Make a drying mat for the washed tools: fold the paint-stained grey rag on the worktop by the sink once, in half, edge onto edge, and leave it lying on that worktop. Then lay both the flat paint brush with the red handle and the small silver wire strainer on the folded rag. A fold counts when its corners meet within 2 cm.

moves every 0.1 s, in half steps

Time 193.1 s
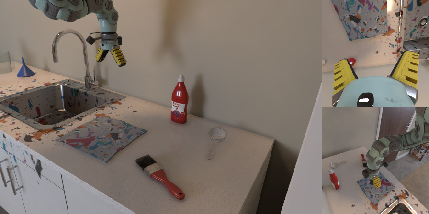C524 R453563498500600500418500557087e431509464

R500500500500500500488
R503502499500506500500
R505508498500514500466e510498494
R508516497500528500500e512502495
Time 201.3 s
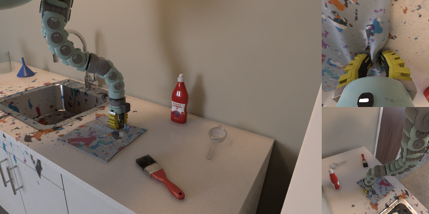C524 R460626485500600500552500586024e427552473

R491504491499500502490
R494504495500500500490
R498504499502500501492
R498504499502500501493
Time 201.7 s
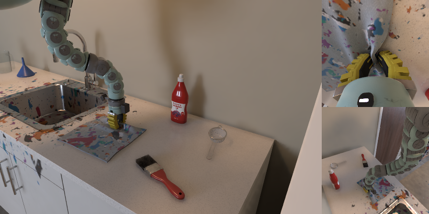C524 R460626484500600500552500586017e427552472

R498504499500500500493
R496504498500500500491
R499504502500500500493
hold
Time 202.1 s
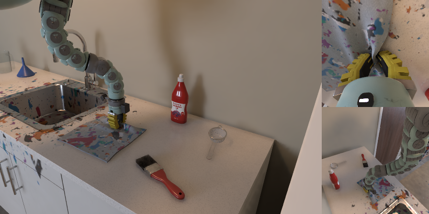C524 R459626484500600500552500586012e427552472

R498506499500500500494
R498504499502502501495
R498504499502500501495
hold
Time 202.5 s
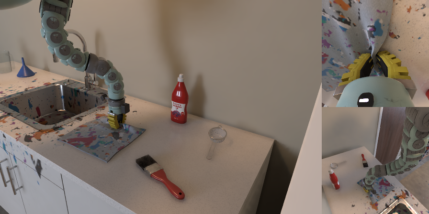C524 R459626484499600500552500586006e427552472

R497504501501500498500
hold
hold
hold
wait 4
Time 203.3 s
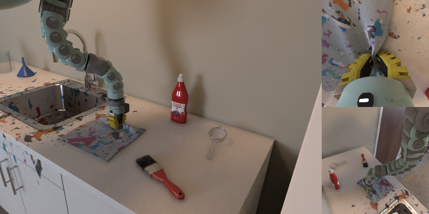C524 R459626484500600500552500586005e426552472

R496490498
R495478493
R493460483
R487444473499502502500
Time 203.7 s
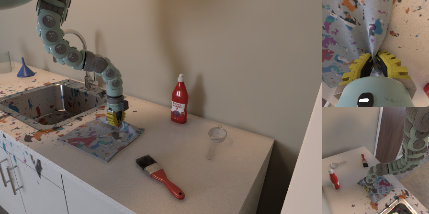C524 R459622483500600500552500586005e424550470

R477440461
R472446450
R466458440
R460470434
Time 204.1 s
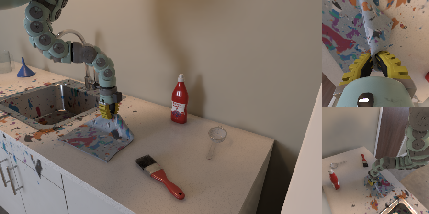C524 R453608473500600500552500585005e416543462

R455484430
R452498428
R454514432
R460528437
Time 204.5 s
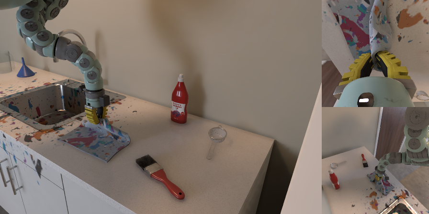C524 R444608458499600501552500585005e409535454

R467540447498500499500
R474548458
R482550473
R488544485
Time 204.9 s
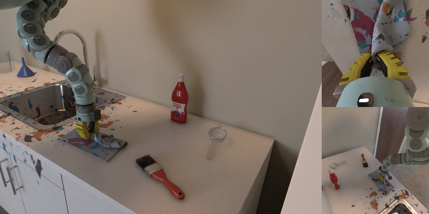C524 R438618449499600500552500585005e407539451

R492532494
R495520497500500500539
R500508500
R500502500
